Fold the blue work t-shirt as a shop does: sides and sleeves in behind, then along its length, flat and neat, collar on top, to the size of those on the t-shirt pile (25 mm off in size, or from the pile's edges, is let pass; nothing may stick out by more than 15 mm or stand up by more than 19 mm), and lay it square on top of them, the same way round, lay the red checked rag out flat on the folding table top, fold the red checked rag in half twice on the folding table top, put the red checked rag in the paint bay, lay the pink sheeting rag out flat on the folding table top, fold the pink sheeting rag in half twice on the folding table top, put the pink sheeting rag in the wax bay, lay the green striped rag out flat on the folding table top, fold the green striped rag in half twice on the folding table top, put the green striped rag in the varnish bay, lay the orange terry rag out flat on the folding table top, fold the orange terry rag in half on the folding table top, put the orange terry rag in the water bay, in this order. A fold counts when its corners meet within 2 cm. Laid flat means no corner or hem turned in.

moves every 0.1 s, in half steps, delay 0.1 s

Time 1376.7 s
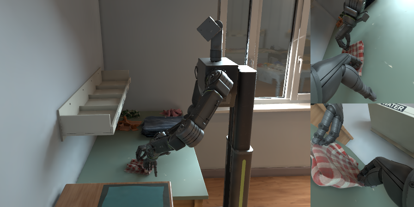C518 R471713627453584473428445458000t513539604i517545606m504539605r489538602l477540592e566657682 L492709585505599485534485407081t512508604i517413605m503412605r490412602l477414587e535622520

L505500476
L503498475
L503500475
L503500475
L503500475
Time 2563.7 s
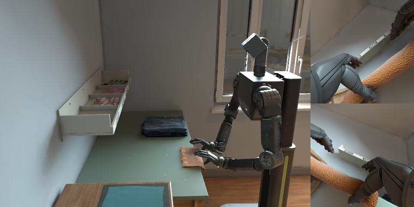C518 R561712657414531460466406500081t513491604i517585606m503588605r489589602l477586587e636672721 L561711621406535507535594500081t512508604i518413605m503412605r490412602l477414587e646680565

R503500499t500506501i501500500m500498500r500497500l500498501 L505500498t500494501i500504500m500503500r500502500l500502501
R504504500t500508501i500497500m500495500r500495500l500496502 L507502499t500492501i500506500m500505500r500505500l500504502
R507506499i500498500 L510506498t500492501i500506500m500505500
R509506500500502500500t500505500m500495500r500495500l500499501 L510506498t500494500i500506500m500505500r500505500
R512506499t500504500i500502499m500495500r500495500l500499501 L512506499t500495500i500506500m500505500r500505500
R512506499t500504500i500503498m500495500r500495500l500498501 L511506501t500495500i500506500m500505500r500505500l500501501
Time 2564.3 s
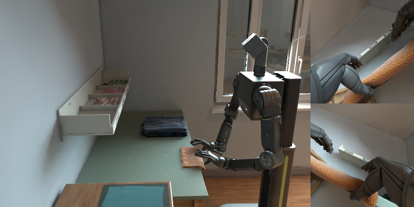C518 R562713657413531461466406500067t513500605i517579607m503581605r489581602l476583588e637672721 L562712621406535507535594500065t512498604i518422605m503419605r490419602l477418589e647680565

R512506499t500505500i500508498m500495500r500495500l500496502 L511506501t500494500i500506500m500505500r500505500
R511506501t500505500m500495500r500495500 L509506500t500494500i500506500m500505500r500505500l500502501
R511506501t500505500m500495500r500495500l500497501 L509506500i500506500m500505500r500505500l500504502
R509506500502500501500t500504500m500495500r500495500l500496502 L509508500t500496500i500506500m500505500r500505500l500505502
R509506500t500504500m500495500r500495500 L512508499t500496500i500506500m500505500r500505500
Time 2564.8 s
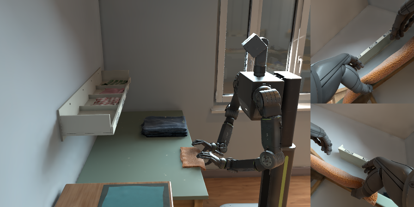C518 R564714657413531461466406500062t513506605i517587605m503574605r489574602l477578591e638673720 L564713621406534507534594500051t512492604i518430605m503426605r490425602l476421590e647680565

R509506500t500504500m500495500r500495500l500493501 L510506498t500496500i500505500m500505500r500505500l500505501
Rt500504500m500495500r500495500l501493501 L507504499t500496500i500505500m500505500r500505500l500505501
Rt500504500m500495500r500495500 Lt500497500i500505500m500505500r500505500l500505500
R503500499t500504500m500495500r500495500l500496500 Lt500497500i500504500m500505500r500505500l500504500
Rm500495500r500495500l500497500 Lt500496500i500504500m500505500r500505500l500504500
